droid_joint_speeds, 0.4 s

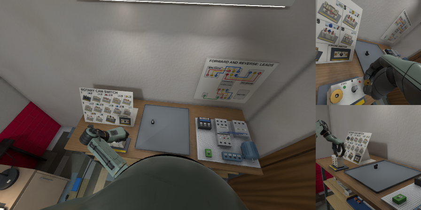R joints -62 12 90 -38 -109 96, 401 338 109, 1 0 -100, 71 -70 0, 15, tips 16 39 148, 31 71 149, 8 75 150, -13 52 67. Torso joints 843. Base. Camera 104 16 952, 60 13 -79, 21 -98 0

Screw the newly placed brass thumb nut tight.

[0.01, 0.06, -0.08, 0.03, -0.09, 0.16, 0.96, -0.011, -0.025, 0.006, 0.003, 0.008, 0.003, 0.001, 0.020, 0.008, 0.000, 0.000, 0.000, 0.000, 0.000, 0.000, 0.000]
